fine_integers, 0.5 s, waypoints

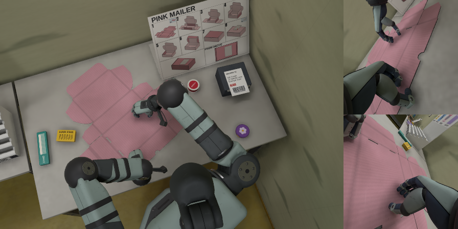R 493 -158 815, -1 -1 -100, 71 71 -1, 33, tips 13 16 104, 18 62 105, 4 62 105, -10 63 102. L 353 -25 798, -5 1 -100, -94 33 6, 6, tips 16 -12 92, 17 -26 70, 5 -36 62, -8 -34 56. Base. Camera 75 55 2143, 24 -22 -95, -66 -75 0
49271,-15816,81538,-12013,-28999,231,3349,1277,1623,10419,1760,6217,10532,352,6246,10515,-1041,6265,10229,35276,-2534,79822,17931,-25348,-674,643,1596,-1199,9217,1671,-2595,6950,478,-3608,6248,-840,-3366,5578,0,0,0

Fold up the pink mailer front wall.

48968,-16021,80790,-11948,-28910,531,3176,1267,1582,10467,1792,5934,10564,369,6220,10510,-1044,6250,10228,35925,-2494,79810,17954,-25383,-626,552,1476,-1357,9160,1673,-2590,6936,477,-3601,6249,-839,-3368,5603,12,-6,0
